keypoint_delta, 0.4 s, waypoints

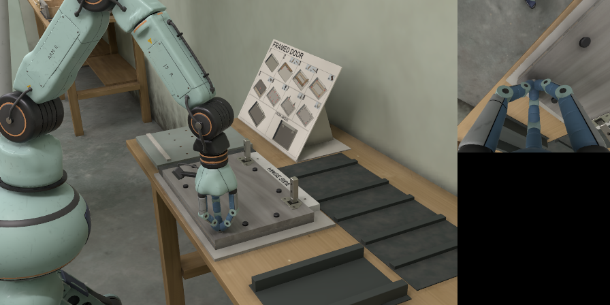R -57 659 1073, 0 100 -1, 79 0 62, 0, tips 0 -6 147, 7 4 147, -6 4 148. Base. Camera 699, -2 41 91, 100 5 0

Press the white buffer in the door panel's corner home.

R500498500500500500500500500t500508496i490495495m510494494
